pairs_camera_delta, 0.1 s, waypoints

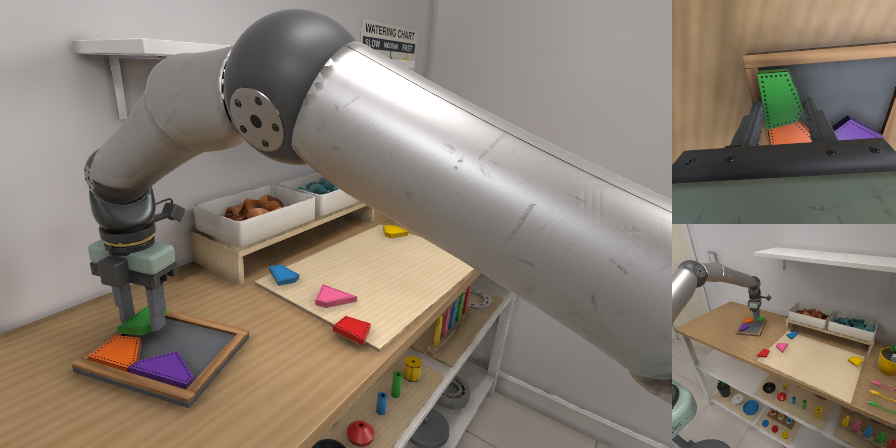R -295 142 602, -4 93 36, 96 14 -26, 46. Base. Camera 401, 3 -93 -36

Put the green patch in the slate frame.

position x=-2 y=+5 z=+2 grip=-3
